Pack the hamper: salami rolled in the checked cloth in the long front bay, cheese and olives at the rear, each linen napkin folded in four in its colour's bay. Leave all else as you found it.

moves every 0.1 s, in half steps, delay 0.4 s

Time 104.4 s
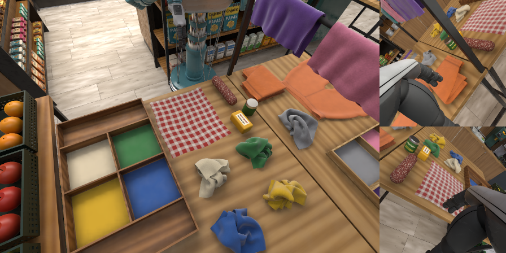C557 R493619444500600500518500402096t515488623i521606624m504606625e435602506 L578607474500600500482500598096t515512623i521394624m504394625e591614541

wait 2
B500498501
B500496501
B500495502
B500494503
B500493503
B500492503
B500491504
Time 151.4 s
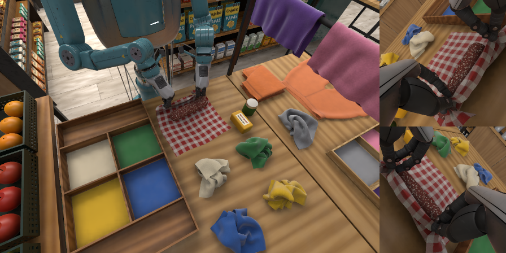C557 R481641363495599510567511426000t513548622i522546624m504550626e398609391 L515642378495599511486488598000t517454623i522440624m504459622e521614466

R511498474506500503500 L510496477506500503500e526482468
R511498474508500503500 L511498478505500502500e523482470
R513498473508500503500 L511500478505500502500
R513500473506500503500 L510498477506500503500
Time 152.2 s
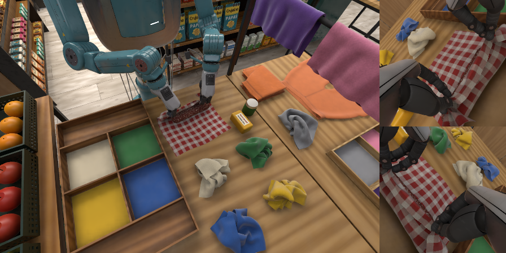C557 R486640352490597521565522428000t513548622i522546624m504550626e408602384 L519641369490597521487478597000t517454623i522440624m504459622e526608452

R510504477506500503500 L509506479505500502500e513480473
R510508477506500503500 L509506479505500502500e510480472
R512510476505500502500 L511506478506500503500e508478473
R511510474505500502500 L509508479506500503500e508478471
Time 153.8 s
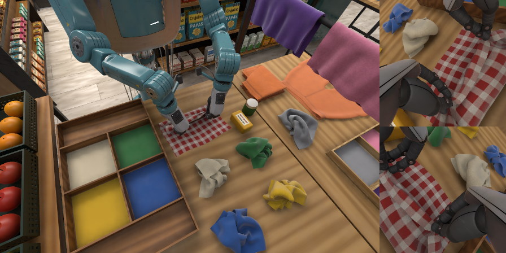C557 R493645338484593534564536432000t513548622i522546624m504550626e423588376 L525645356484593534489464593000t516454623i522440624m504459622e531595434

R502506495503500501500 L504504491503500501500
R505508493504500500500e513480491 L504506487504500503500
R506512490504500500500e517474489 L506510486504500503500
R504514491504500503500e519476493 L507510487504500500500
R503514494504500503500e521480496 L506512490504500500500
R501514497503500501500e514486497 L503514494503500501500
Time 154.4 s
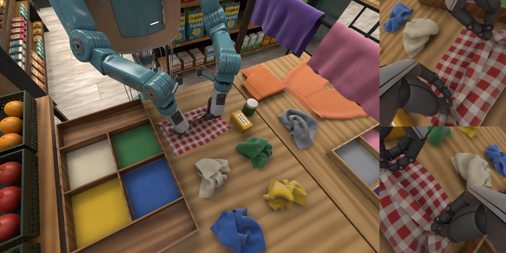C557 R493646337483592535564537432000t513548622i522546624m504550626e425586375 L525646355484592535489463592000t516454623i522440624m504459622e530594432

R500516500503500501500e511488499 L503514496503500501500
R500516500e512490501 L501514497
R500516500e510492502 L501516497501500502500
R500512500502500499500e510492502 L501516497
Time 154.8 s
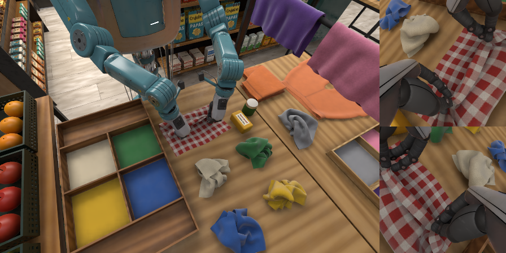C557 R494649336482591538563540434000t513548622i522546624m504550626e429582374 L527648353483591538490460591000t516454623i522440624m504459622e529591428

R500508500e509492500 L500512500
Re504496500
R500502500 L500502500
hold
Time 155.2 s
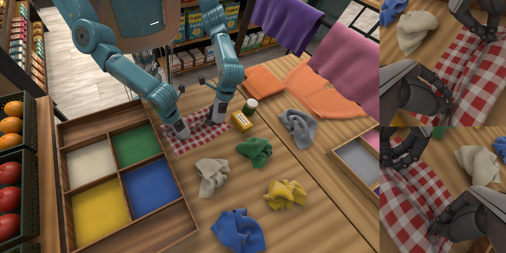C557 R494652336482590539563541434000t513548622i522546624m504550626e431579374 L527651352482590539490459590000t516454623i522440624m504459622e527589426

hold
Lt501484492i498512496
R499500498498500501500t504511495i498494497m501496497 L501500497t500491496i499508498m500496501
R501498497t503493500i499507500m500509500 Lt499506500i499500500m500484504
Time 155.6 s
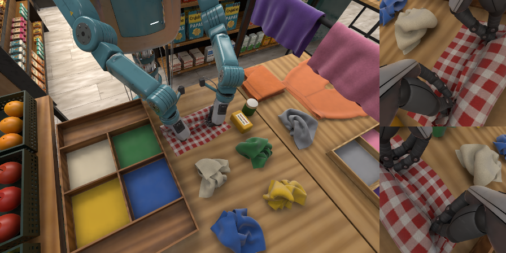C557 R494653336482590540563541434000t513548622i522546624m504550626e432579374 L527652352482590539490459591000t516454623i522440624m504459622e527589426

R503498496498500501500t502481502i501517501m500512499 L502498495t499516501i500495500m499478503
R503498496497500499500t503480503i501517501m500510500e496496493 L502498495t499519502i500494501m500480504
R502498495497500499500i500513501m500508499e491498491 L502498495t499514501i500495501m500489501
Re495498494 L500500496
R504498498499500498500 Lt500504500
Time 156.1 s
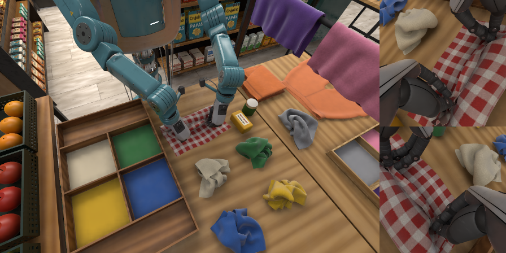C557 R494653335482590539563541434000t512543622i521552624m504557626e432578374 L527652352482590539490459591001t516459623i521440624m504446625e527588425

L502498499
hold
hold
hold
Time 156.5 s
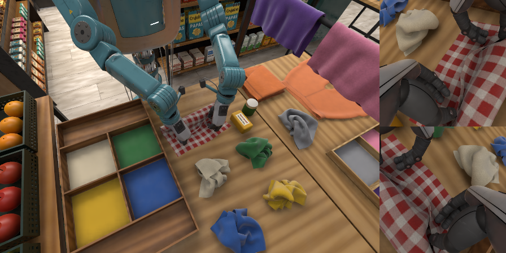C557 R495652334482591537563539433022t515529625i521565625m504565625e431578373 L527652351482590539490459591022t515472624i521435625m504435626e527588424

Lt501500501
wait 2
Le486504498
hold
Lt500499500e480508497
R500500500 Lt500499499
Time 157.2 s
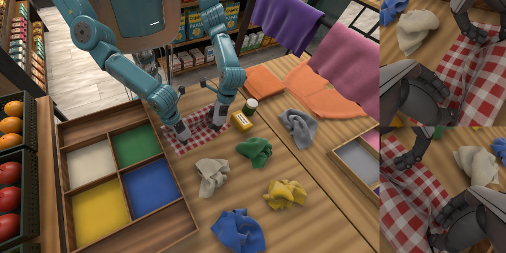C557 R495652334483591537563539433022t515528625i521565625m504565625e431578373 L528652351482590539490459591023t515472625i521435625m504435626e527588424

hold
L499500498499500498500
hold
hold
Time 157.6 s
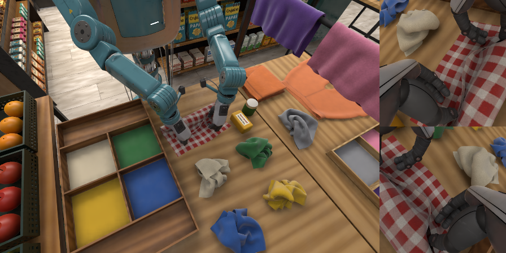C557 R495652334483591537563539433022t515528625i521565625m504565625e431578373 L528652351481590539490459591022t515471625i521435625m504435626e523589424

R503490492496500500500 L505490493497498499500
R506480486492500497500e486492487 L508480485495494496500
R507468487488502495500e462498475 L507466487491490491500
R503458494485502492500e444508471 L502456495489484488500
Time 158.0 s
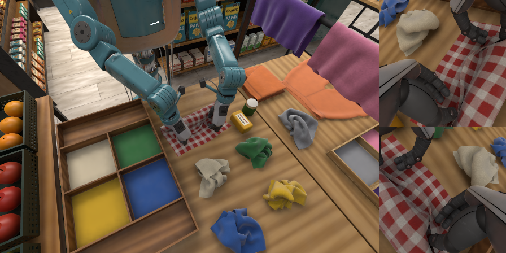C557 R495652334483591537563539433022t515528625i521565625m504565625e431578373 L528652350482590539490459591022t515471624i521435625m504435626e523589424

R497448506482502491500 L501452506488478486500
R490446516482504491500 L500450513487476484500e507532539
R488456524480504492500 L497460520485474485500e515530542
R491464530480504492500 L495470525486474487500e516528544
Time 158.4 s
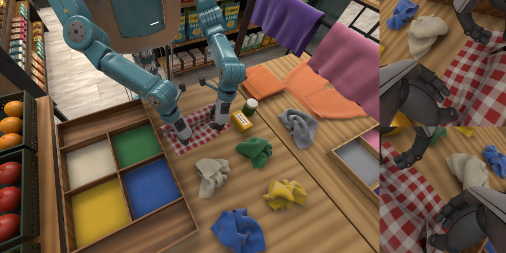C557 R496646332486595529564531430022t515528625i521565625m504565625e424578368 L529645348485593532481465592022t515472624i521435625m504435626e524592426

R494474537479506491500e458528506 L492480536486474490500e510532549
R496482545478508489500 L490484546483474489500
R496488552477510487500 L490488555483474489500
R497490558477510487500 L492488558486474490500
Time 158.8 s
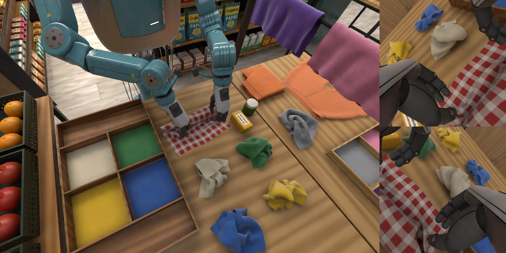C557 R494636336493599515563516424022t515528625i521565625m504565625e411581365 L529636351491598519460478589022t515472624i521435625m504435626e526598435

R497492560477508487500 L492488558487476489500
R500496561478508489500 L495488555488476490500
R501500558478510489500 L498486553491476491500
R505500556478512489500e508528528 L504484552495478494500
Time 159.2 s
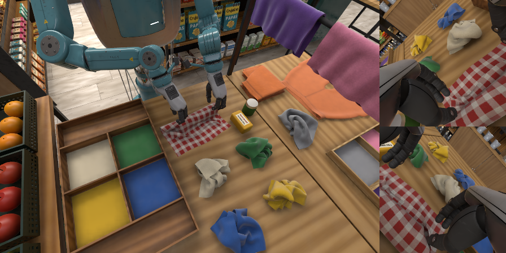C557 R493633344501600500559499419022t515528625i521565625m504565625e405587367 L527634360495600507444492583022t515472624i521435625m504435626e526605445

R506502555478512489500e516526530 L511484551495480494500
R510502554478512489500e519526533 L515486551496480493500
R510502545482510491500 L513488543497482495500
R509502529487506493500 L510492528498488496500
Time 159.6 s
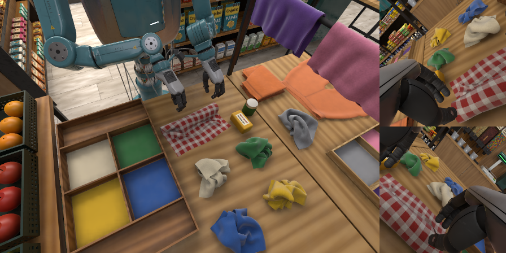C557 R494632358511598481551478417022t515528625i521565625m504565625e403595374 L527630373502600497429504570022t515472624i521435625m504435626e523611458

R503502514 L507496514
R500500504497502499500 L503498505500498500500
L500500500
hold
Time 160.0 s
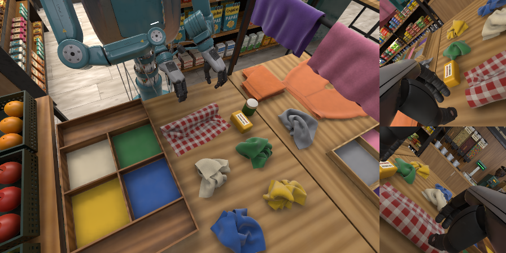C557 R496632367516593467543463417022t515528625i521565625m504565625e407600380 L530627382507600494421509561022t515472624i521435625m504435626e523613464

hold
R499500503 L499500503 B501500500
R497500508 L497500508 B504500500
R496500513 L495500512 B507500499
R494502514 L492500515 B509500499
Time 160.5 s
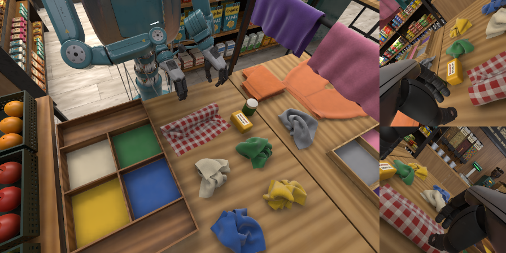C557 R496632367516593466542462417022t515528625i521565625m504565625e407600381 L530627383507600494420509560022t515472624i521435625m504435626e523613465

R492502520500498500500 L491502521 B511500499
R491500525 L491500525 B512500499
R491500525 L491500525502498499500 B513500499
R491500525 L490500528 B514500499
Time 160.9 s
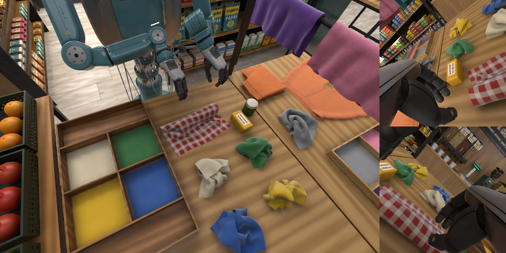C557 R496632367516593466542462417022t515528625i521565625m504565625e408601379 L530627383507600494421509560022t515472624i521435625m504435626e524613464

R490500528 L488500529e503502523 B515500499
R489500526 L490502528 B514500499
R491500525e500502504 L491500525 B513500499
R491500525 L490500523 B512500499
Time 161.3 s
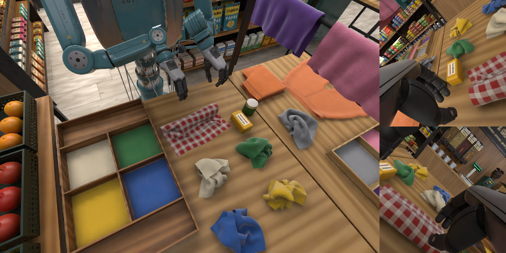C557 R496632367517593466542462418022t515528625i521565625m504565625e409603376 L530627383507600495420509560022t515472624i521435625m504435626e525614463

R492500520 L492500520 B510500499
R494500514 L495500516 B508500499
R497500511 L495500512 B506500499
R497500508 L497500506 B504500500
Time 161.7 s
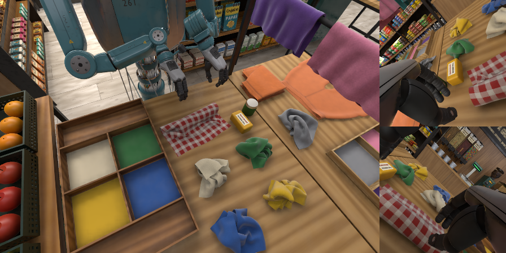C557 R496632367517593466542462417022t515528625i521565625m504565625e411604373 L530627383507600495420509560022t515472624i521435625m504435626e528614462

L499500503
hold
hold
hold
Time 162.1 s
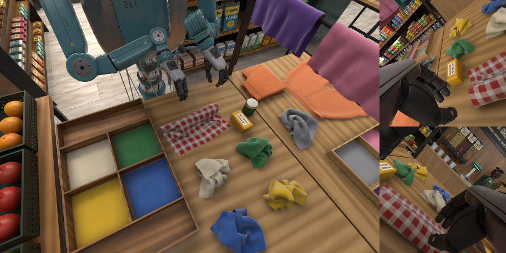C557 R496632367517593466542462417022t515528625i521565625m504565625e412604371 L530627382507600495421509560022t515472624i521435625m504435626e529615461

hold
Rt502501500i500503501
Rt523511498i501516502m500510503
Rt544529487i503549494m500536505
Rt547546472i504561482m500567492
Rt526555459i504552474m501572475
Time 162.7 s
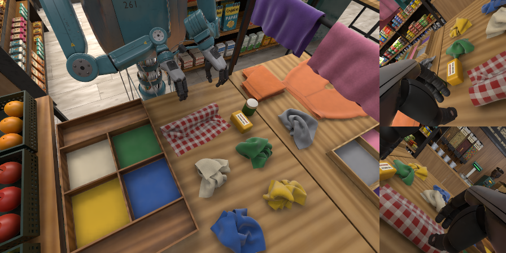C557 R496632367516593466542462417022t515528625i521565625m504565625e412605371 L530627382507600495421509560022t515472624i521435625m504435626e529615461

Rt499549460i502528480
Rt487531475i501513489
Rt488514490i500507493m500507493
Rt493505497
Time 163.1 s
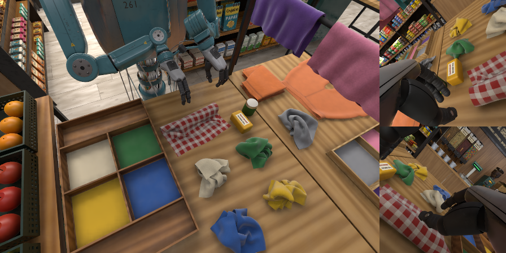C557 R496632367516593466542462417042t566563606i525621616m504619626e412605371 L530627382507600495421509560022t515472624i521435625m504435626e529615461

R500504500t497501500i500502497
R501514502
R503526505497500499500t500500501
R504536507496502497500
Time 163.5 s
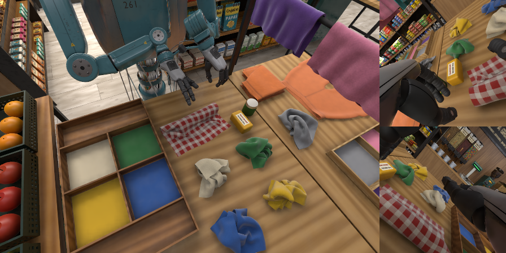C557 R496632367517593466542462417029t558603574i526642599m505652603e412605371 L530627382507600495421509560022t515472624i521435625m504435626e529615461

R504544507495502496500
R505548506494502497500
R505548506495502498500e506508515
R504548507496500497500e507506514
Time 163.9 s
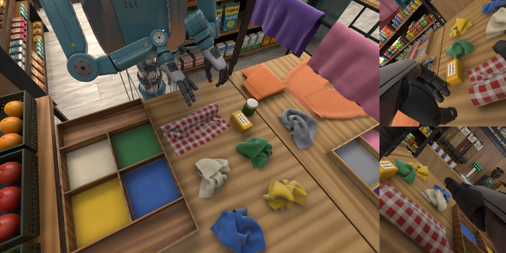C557 R497636367517592465541461418030t556604574i526643597m504653602e412606373 L530627382507600495421509560022t515472624i521435625m504435626e529615461

R505548509496500497500e507508517
R505548509496502497500
R505544506496502497500
R505534504496500497500
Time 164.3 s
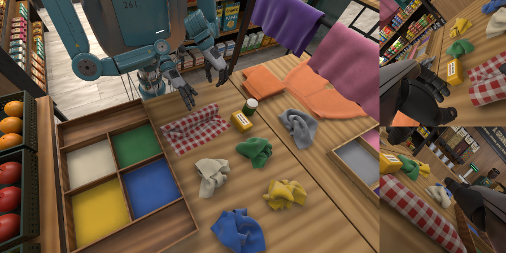C557 R498646369518590461539457419030t556604574i526643597m504653602e413608377 L530627382507600495421509560022t515472624i521435625m504435626e529615461

R502522504497500499500
R499510503
hold
R500500500
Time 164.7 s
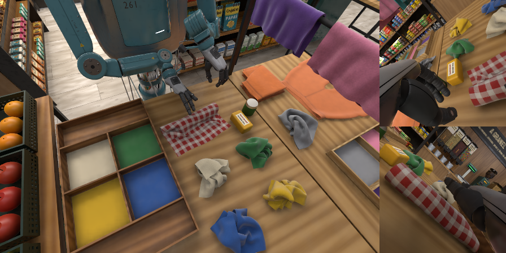C557 R499655370519589459537454419030t556604574i526643597m504653602e414609380 L530627382507600495421509560022t515472624i521435625m504435626e529615461

hold
hold
R502506499
R501510497
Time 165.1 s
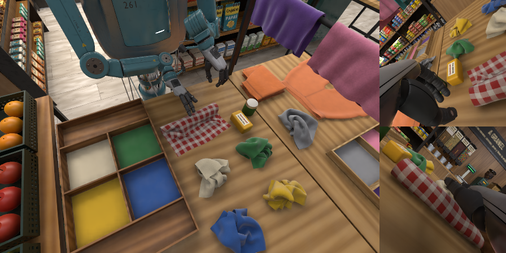C557 R499658370520588457537453420030t556604574i526643597m504653602e415610382 L530627382507600495421509560022t515472624i521435625m504435626e529615461

R502510499
R500510500499500498500
R500508500
R500506500
R500504500
R500504500
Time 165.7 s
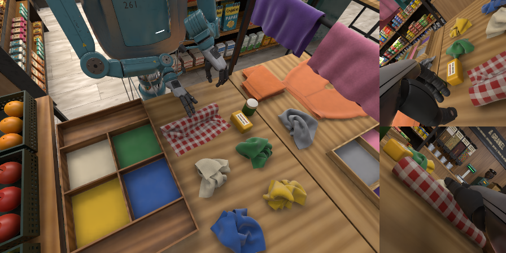C557 R499660370520588457537453420030t556604574i526643597m504653602e415610383 L530627382507600495421509560022t515472624i521435625m504435626e529615461

R500504500
R500506500
R500506500
R500504500
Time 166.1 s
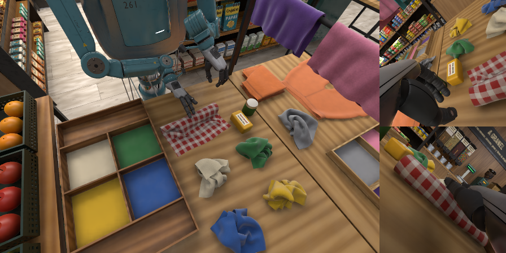C557 R499661370520588457537453420030t556604574i526643597m504653602e415610383 L530627382507600495421509560022t515472624i521435625m504435626e529615461

R500504500
R500504500
hold
hold
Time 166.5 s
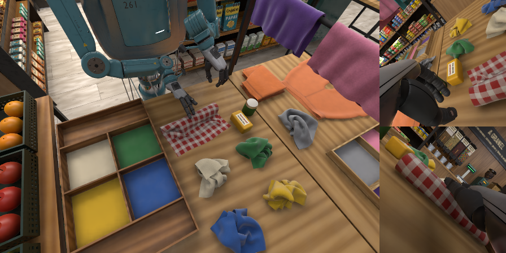C557 R499662370520588457537453420030t556604574i526643597m504653602e415611383 L530627382507600495421509560022t515472624i521435625m504435626e529615461

hold
R500502500
R500506500
R500506500
R498506501
hold
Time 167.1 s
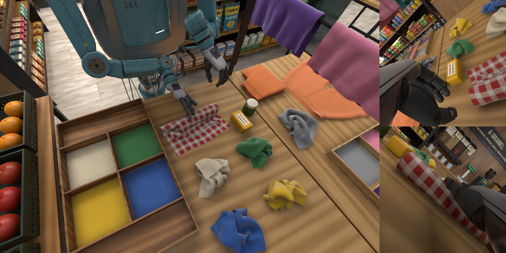C557 R499663370520588457537453420030t556604574i526643597m504653602e415611384 L530627382507600495421509560022t515472624i521435625m504435626e529615461

hold
Ri500499502m500498502
R499504498
R502504495i500498503
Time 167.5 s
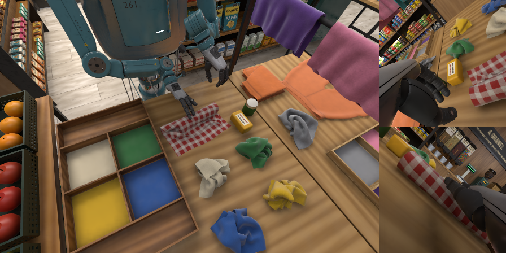C557 R499664370520588457537452420031t556604574i527644595m504655601e416611384 L530627382507600495421509560022t515472624i521435625m504435626e529615461

R503504492
R507504487m500497503
R507504483
R508504480i501497504
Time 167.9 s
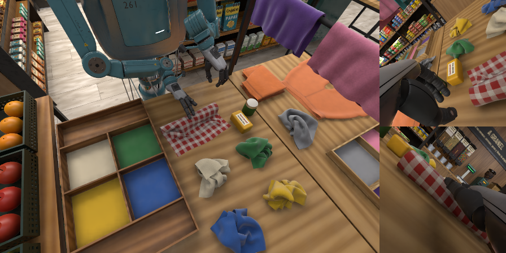C557 R499664370521588456537452420031t556604574i527645595m505655600e416611384 L530627383507600495421509560022t515472624i521435625m504435626e529615461

R508504480i501496504m499497503
R509504482
R508506480i499496505
R508506480i499496505
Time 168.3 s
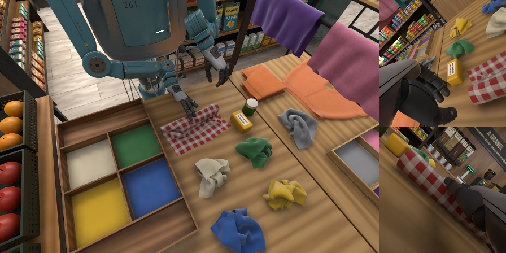C557 R501664367521587456537451421031t556604574i527645595m505654601e416610383 L530627383507600495421509560022t515472624i521435625m504435626e529615461

R508504480i498495506m499499502
R506502481
R506504481i498495505m500501500
R508504480m501502498
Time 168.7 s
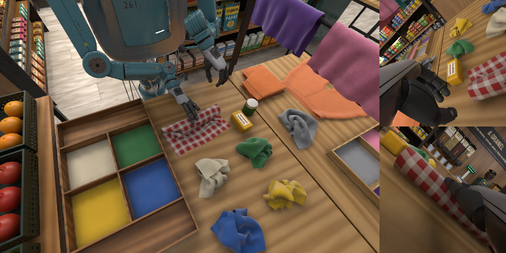C557 R503664363521587456537452421030t556604574i528645595m504652603e418609382 L530627383507600495421509560022t515472624i521435625m504435626e529615461

R509504482
R508504480
R507504478i499499501
R507506478504502503500
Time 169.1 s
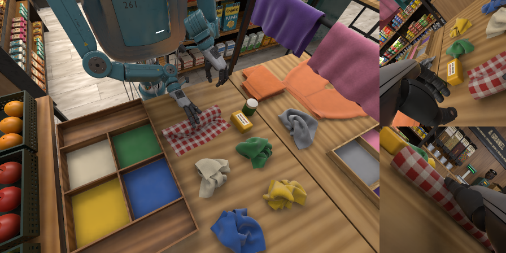C557 R504664359521588456537452421029t556604574i527642598m504653603e419609381 L530627383507600495421509560022t515472624i521435625m504435626e529615461

R507506478t498499502i499501499
R508506480i500502498
R505506479t497499503i501503497
R506506477t498499504
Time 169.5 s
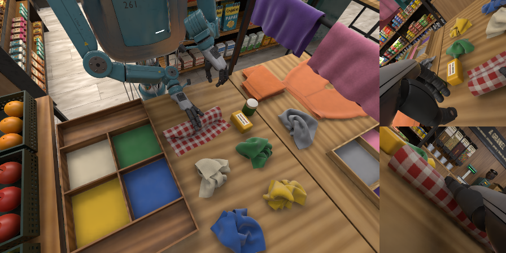C557 R506664355521588457537452420028t557605572i526640600m505653602e420608380 L530627383507600495421509560022t515472624i521435625m504435626e529615461

R506506477
R507506478t498499504
R507506478t498498504
R507508478t497498505
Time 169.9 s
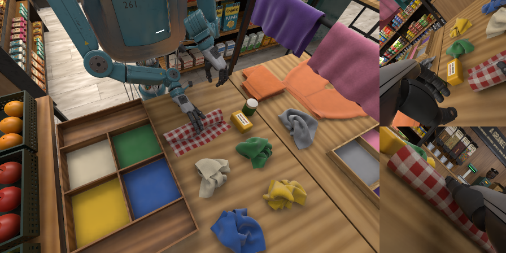C557 R508664352521588457537452420029t556605572i526643598m505653602e421607379 L530627383507600495421509560022t515472624i521435625m504435626e529615461

R504508478t499498505
R504508478t498497505
R504508478t498498505
R505508479t495499505
